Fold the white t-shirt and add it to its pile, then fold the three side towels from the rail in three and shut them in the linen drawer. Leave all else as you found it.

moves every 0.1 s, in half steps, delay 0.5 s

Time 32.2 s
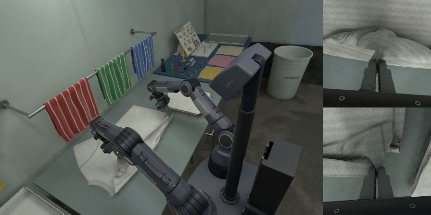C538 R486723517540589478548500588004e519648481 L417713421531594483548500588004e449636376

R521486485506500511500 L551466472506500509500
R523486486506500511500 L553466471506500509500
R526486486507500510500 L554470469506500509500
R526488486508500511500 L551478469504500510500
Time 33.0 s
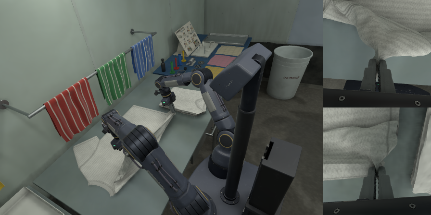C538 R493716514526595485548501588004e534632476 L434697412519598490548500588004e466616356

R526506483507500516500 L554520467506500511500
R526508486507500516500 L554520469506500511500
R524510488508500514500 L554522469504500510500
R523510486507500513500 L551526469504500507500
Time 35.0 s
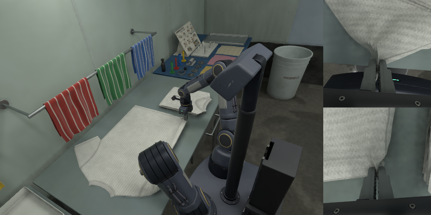C538 R513727503500600499548501588004e559617465 L477723387500600500548500588004e482609331

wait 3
B494499500
B482498500
R504496496501500501500 B468496500
B454494500
B444493500
B439492500
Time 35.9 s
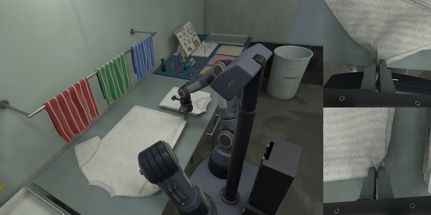C538 R513727503500600499548501588004e559617465 L477723386500600500548500588004e482609332

B439492500
B443493500
B449494500
B459495500
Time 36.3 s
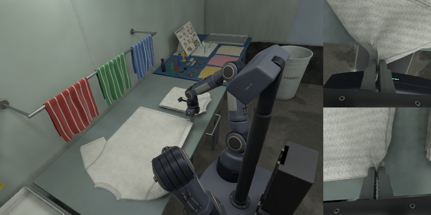C538 R526727496500600500548500588004e570617459 L490723379500600500548500588004e492609325

B474496500
B488498500
hold
hold
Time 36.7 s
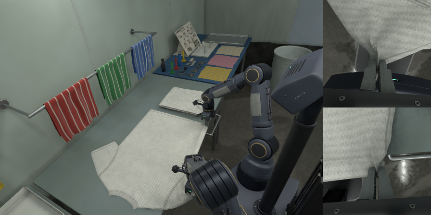C538 R548727484500600500548500588004e591617447 L512723367500600500548500588004e514609314

hold
hold
hold
hold
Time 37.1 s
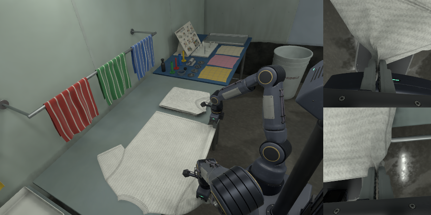C538 R556727479499600500548500588004e602617441 L521723363500600500548500588004e525609308

hold
hold
hold
hold
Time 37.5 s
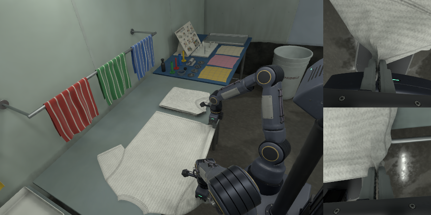C538 R556727479500600500548500588004e602617442 L520723363500600500548500588004e525609308

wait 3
R499496499499500499500 L497492500499500499500
R497492500499500496500 L494484503499500496500
R494488503496500493500 L489472506496500493500
R493484504494500489500 L482462507493500490500
R489478506492500486500 L477450511492500486500
R486476508492500483500 L474444514492500483500
R484476507492500483500 L472444517490500484500
R484478507492500483500 L467448521490500484500
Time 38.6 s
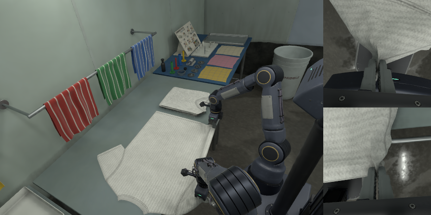C538 R555726479501600499548500588004e601617442 L520722363501600499548500588004e525609307

R483480508490500484500 L462454524490500484500
R484484510490500484500 L457458525490500484500
R482484510493500484500 L455462525490500484500
R482486510493500484500 L453466524490500484500
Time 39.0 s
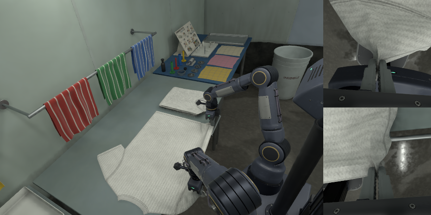C538 R553723481509599494548501588004e596619444 L516714365509599495548500588004e524609307

R479488510492500483500 L453470524492500483500
R477490511489500483500 L452472528492500483500
R477490511490498482500 L449478531492500483500
R479492510492498483500 L449482531490500484500
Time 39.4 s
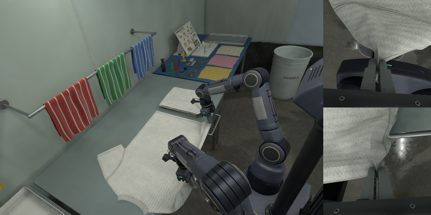C538 R550719483521597488548501587004e589623447 L508704370521597488548500588004e520610313

R480492508493500484500 L453486526490500484500
R483494508493500487500 L460490522492500486500
R489496506493500490500 L473494515494500491500
R494496503496500493500 L482496510497500494500
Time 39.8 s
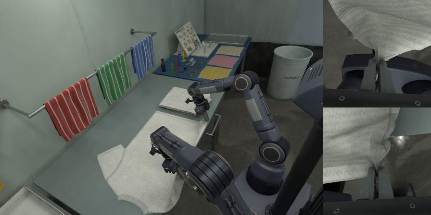C538 R545716485533592481549500587004e580629451 L497696376534592482548500588004e514612324

hold
L499498499
hold
L501498499
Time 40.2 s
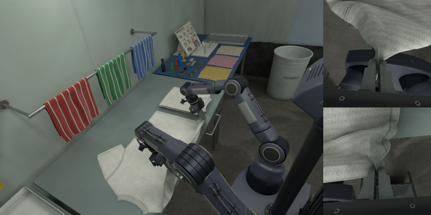C538 R540715488543587476548500588004e571636454 L487693382544586476548500588004e505619336

hold
hold
hold
hold
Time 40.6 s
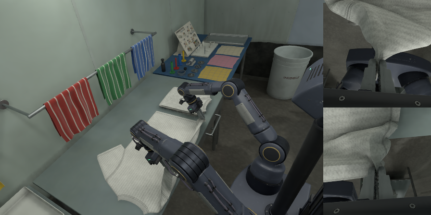C538 R539714488546585474548500588004e569639455 L485693384546585475548500588004e503621338

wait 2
R503500497 L503498497
R504498496 L504498496 B502499501
R507498493 L506498494500502500500 B503499501
R507498493 L506500494 B505498502
R510500490 L509500492 B505498502
R513498487500502500500 L509498489 B506498502
R517498486 L511498489 B507498502
R517498486 L513498487500502500500 B509497503
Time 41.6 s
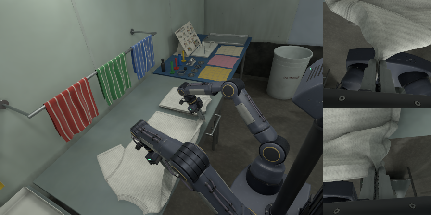C538 R540715488546585474548500588004e569638455 L485692384546585475548500588004e503620338

R517500486 L514500486 B510496504
R520498483500502500500 L514500486500502500500 B510496504
R523496480 L516498485 B511496504
R524498479500502500500 L517498483500502500500 B512495504
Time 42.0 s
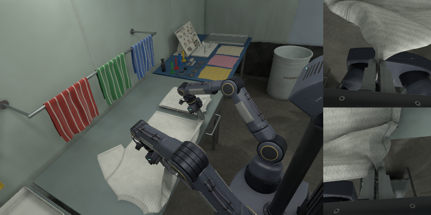C538 R539715488546585474548500588004e569636456 L485693384546585475548500588004e503620338

R524498479 L519498482 B513495505
R527498479500502500500 L519500482500502500500 B513495505
R527498476 L520498480500502500500 B514495505
R529498475500502500500 L521498479500502500500 B515495505
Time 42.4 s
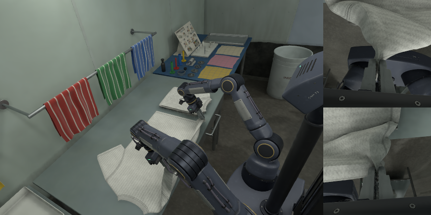C538 R539715488546585474548500588004e568633458 L485693384546585474548500588004e502618339

R529498478500502500500 L521498479500502500500 B515494506
R530498476500502500500 L521500479500504500500 B516494506
R533498473500502500500 L523498478 B516494506
R531498472500504500500 L523498478 B517494506
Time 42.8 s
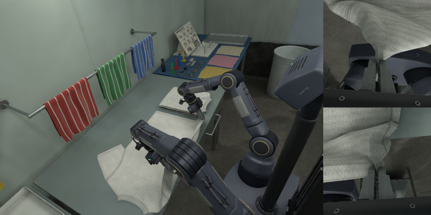C538 R539714488546585475548500588004e568629460 L485693384546585475548500588004e501616339

R530498473 L521498476500502500500 B516494506
R533498473500502500500 L524498476 B517494506
R533500473500502500500 L523500478500504500500 B516494506
R531498472500502500500 L523500478 B517493506
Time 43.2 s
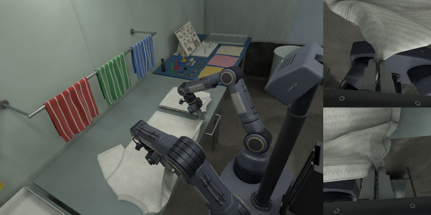C538 R539714488546585475548500588004e568625463 L485693384547585475548500588004e500614339

R531498472500502500500 L523498478 B517493506
R531498475500502500500 L523498480500502500500 B517494506
R533498473500502500500 L523498478 B516494506
R530498473500502500500 L523500478500504500500 B516494506
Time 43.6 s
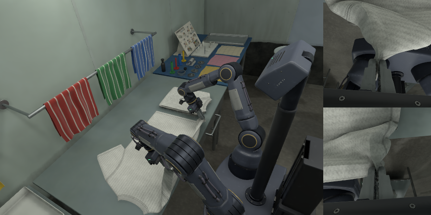C538 R539714488546585475548500588004e567622466 L485692384546585475548500588004e499613339

R530498473500502500500 L523498478 B516494506
R526498478500502500500 L520498480 B515495506
R526498478500502500500 L520498480500502500500 B514495505
R527498476500502500500 L520500480 B514495505
